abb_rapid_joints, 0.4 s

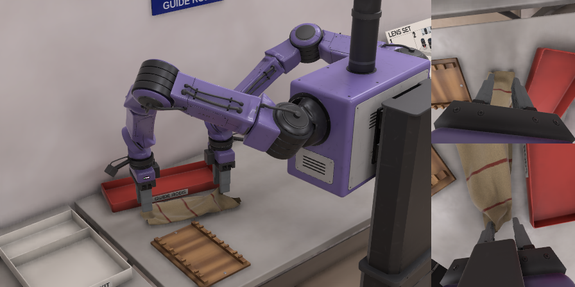R joints 98 -7 60 83 -57 -72 38, 413 106 858, 0 1 -100, 91 -41 0, 42. L joints 123 40 20 99 -50 -50 -69, 497 322 856, 1 -1 -100, 92 -39 1, 38. Torso joints 781. Base. Camera -719 1210 1815, 64 -61 -46, -70 -71 -2
T_ROB_R: MoveAbsJ [98.0,-6.7,60.5,83.0,-57.1,-71.6,38.2], vmax, fine, tool0;
T_ROB_R: g_MoveTo 41.7;
T_ROB_L: MoveAbsJ [123.2,39.7,19.5,98.9,-49.6,-49.6,-69.3], vmax, fine, tool0;
T_ROB_L: g_MoveTo 38.4;
Set_torso [781.3];
Set_base [0.0,0.0,0.0];

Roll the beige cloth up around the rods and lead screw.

T_ROB_R: MoveAbsJ [101.3,-5.6,61.0,87.9,-55.7,-71.4,47.1], vmax, fine, tool0;
T_ROB_R: g_MoveTo 54.7;
T_ROB_L: MoveAbsJ [125.7,40.9,21.0,100.0,-48.9,-53.4,-73.1], vmax, fine, tool0;
T_ROB_L: g_MoveTo 47.4;
Set_base [0.1,0.0,0.0];
